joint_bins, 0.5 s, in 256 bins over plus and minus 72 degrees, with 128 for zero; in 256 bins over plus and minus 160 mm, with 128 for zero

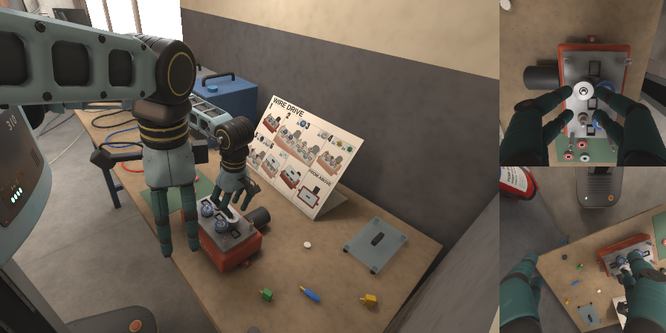R joints -19 147 40 117 -39 74 139, 380 -159 1150, 0 0 -100, 0 100 0, 112, tips 19 -66 131, 19 66 131, -19 66 131, -19 -66 131. L joints 85 13 -89 73 -95 88 -97, 520 18 959, 0 0 -100, -92 -39 0, 27, tips 18 22 132, 19 -21 131, -19 -21 131, -19 23 132. Torso joints 728. Base. Camera 388 -466 1456, 27 76 -58, 95 -29 6

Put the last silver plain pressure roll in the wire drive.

128 128 128 128 128 128 128 255 128 128 128 128 128 128 128 128 128 128 128 128 129 129 128 129 128 129 128 60 128 128 128 128 127 128 128 127 128 128 129 128 128 128 128 128
